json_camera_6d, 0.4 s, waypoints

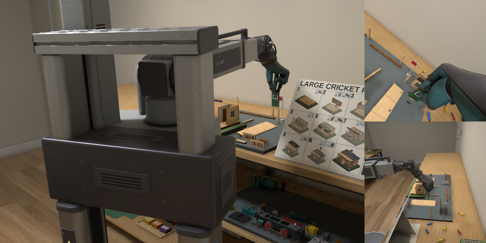R 387 -129 1722, 6 96 27, 75 -22 62, 0, tips 15 39 122, 24 54 121, 7 55 123, -8 29 66, -17 31 58. Base. Camera 550, -5 -96 -27
{"arm": {"position": [0.387, -0.129, 1.722], "rotation": [-0.660, -0.171, 0.732, 0.749, -0.221, 0.624], "gripper": 0.000, "thumb": [0.015, 0.039, 0.122], "index": [0.024, 0.054, 0.121], "middle": [0.007, 0.055, 0.123], "ring": [-0.008, 0.029, 0.066], "little": [-0.017, 0.031, 0.058]}, "base": [0.000, 0.000, 0.000]}

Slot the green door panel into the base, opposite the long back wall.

{"arm": {"position": [0.287, -0.142, 1.750], "rotation": [-0.661, -0.171, 0.731, 0.749, -0.218, 0.626], "gripper": 0.000, "thumb": [0.016, 0.045, 0.119], "index": [0.023, 0.052, 0.120], "middle": [0.006, 0.051, 0.121], "ring": [-0.008, 0.028, 0.065], "little": [-0.016, 0.030, 0.059]}, "base": [0.000, -0.001, 0.000]}
